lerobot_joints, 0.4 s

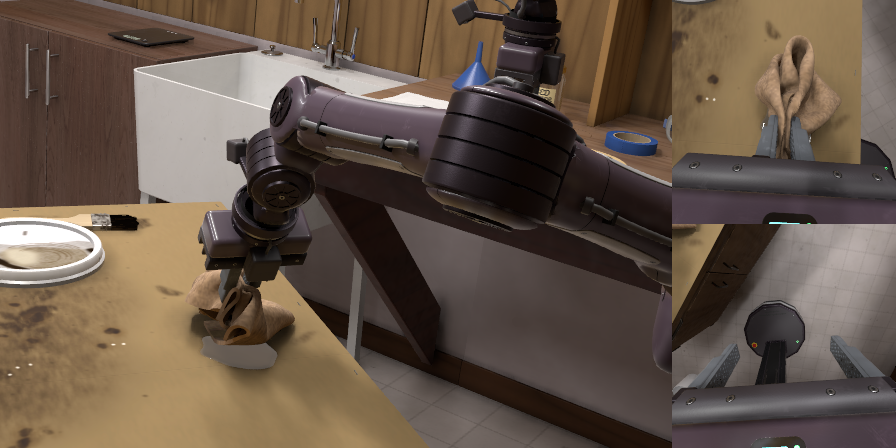R joints 153 31 -110 115 -84 54 167, 359 -108 1165, 0 0 -100, 0 -100 0, 110. L joints 123 48 -124 101 -47 15 102, 588 172 996, 35 -35 -87, -71 -71 0, 13. Torso joints 684. Camera 105 1173 1492, 33 -88 -34, -92 -38 11
{"right_j1.pos": 153.4, "right_j2.pos": 31.1, "right_j3.pos": -109.5, "right_j4.pos": 114.7, "right_j5.pos": -83.8, "right_j6.pos": 54.4, "right_j7.pos": 167.0, "right_grip.pos": 100, "left_j1.pos": 123.1, "left_j2.pos": 48.4, "left_j3.pos": -124.4, "left_j4.pos": 100.6, "left_j5.pos": -46.7, "left_j6.pos": 15.3, "left_j7.pos": 102.2, "left_grip.pos": 12, "t1.pos": 683.9}

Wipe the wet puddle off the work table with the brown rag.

{"right_j1.pos": 153.4, "right_j2.pos": 31.1, "right_j3.pos": -109.5, "right_j4.pos": 114.7, "right_j5.pos": -83.8, "right_j6.pos": 54.4, "right_j7.pos": 167.0, "right_grip.pos": 100, "left_j1.pos": 122.3, "left_j2.pos": 49.1, "left_j3.pos": -124.4, "left_j4.pos": 101.3, "left_j5.pos": -46.2, "left_j6.pos": 14.3, "left_j7.pos": 101.8, "left_grip.pos": 6, "t1.pos": 683.9}
